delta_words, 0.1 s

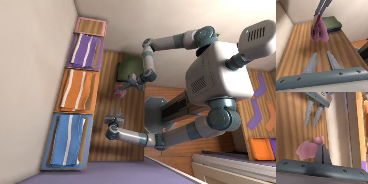R 35 934 367, -69 71 -14, -72 -64 27, 3. L 9 1044 235, 7 68 73, 100 0 -9, 43. Base. Camera 1202, 16 92 35, 98 -17 0

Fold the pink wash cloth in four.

R right 1 tipaway 0 open 3 B500500500
